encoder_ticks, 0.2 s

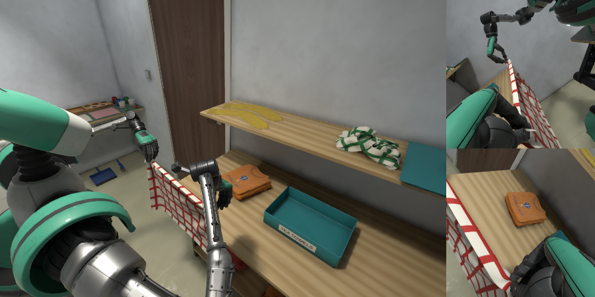R joints 48 76 -30 135 77 -82 32, 389 -228 264, -13 -5 -99, 93 34 -14, 0, tips 15 36 123, 22 47 125, 3 44 124, -13 47 122, -28 49 109. L joints 48 70 -36 107 128 -82 -62, 390 212 261, -9 -26 -96, 6 96 -27, 0, tips 16 -42 125, 22 -50 126, 7 -48 126, -13 -47 122, -28 -48 109. Torso joints 279. Base. Camera 45 -592 786, 63 59 -51, 67 -74 -1
2598,2918,1706,3580,2927,1111,2409,0,15,36,123,22,47,125,3,44,124,-13,47,122,-28,49,109,2599,2845,1643,3265,3499,1114,1344,0,16,-42,125,22,-50,126,7,-48,126,-13,-47,122,-28,-48,109,279,0,0,2048

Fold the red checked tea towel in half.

2598,2918,1706,3580,2927,1111,2408,0,18,57,114,19,32,117,5,39,121,-13,47,122,-28,49,109,2600,2845,1643,3265,3499,1113,1344,1,19,-72,110,19,-31,117,5,-38,121,-13,-47,121,-28,-48,109,279,0,0,2048
